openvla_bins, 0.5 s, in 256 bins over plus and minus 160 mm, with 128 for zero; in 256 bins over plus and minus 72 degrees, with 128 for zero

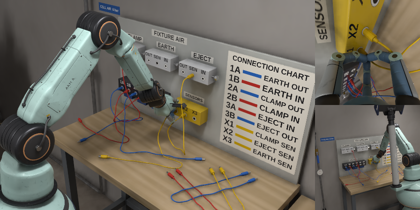R 60 36 1562, 35 34 87, -63 77 -5, 1, tips 0 -8 130, 8 2 133, -8 3 133. Base. Camera 880, 0 -89 -46

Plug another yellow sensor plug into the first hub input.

128 128 128 128 128 128 33 128 117 131 143 137 133 113 137 134 128 128 128
